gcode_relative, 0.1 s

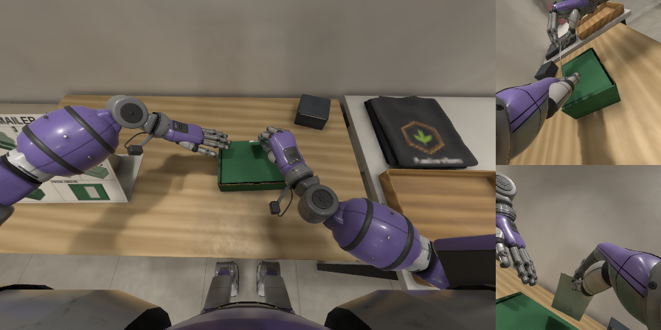R 399 -43 968, 68 37 -63, 63 15 76, 0, tips 16 44 124, 21 54 125, 4 53 126, -12 47 121. L 401 161 895, 0 0 -100, -22 98 0, 30, tips 55 -104 74, 26 -144 96, 5 -153 102, -18 -145 97. Base. Head 0 62. Camera 101 0 1387, 47 0 -88, 0 -100 0

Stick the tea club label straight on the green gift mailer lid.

T1 G91 G1 X-0.6 Y-1.0 Z-3.7 A0.5 B-1.0 C-0.5 S0.0
T2 G91 G1 X1.1 Y-3.9 Z-2.0 A0.0 B0.0 C0.0 S29.7
